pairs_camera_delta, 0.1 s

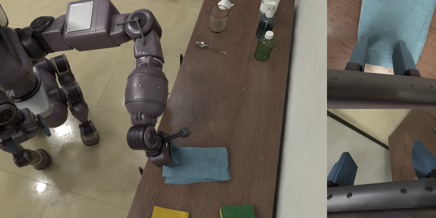R -401 85 832, 5 52 85, 88 -42 20, 94. L 32 155 911, 53 43 73, 5 84 -54, 44. Camera 1691, -5 -52 -85

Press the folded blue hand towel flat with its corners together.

R: position x=+0 y=+0 z=+0 | L: position x=+0 y=+7 z=+11 rotation rx=+0.0 ry=-0.1 rz=+0.1
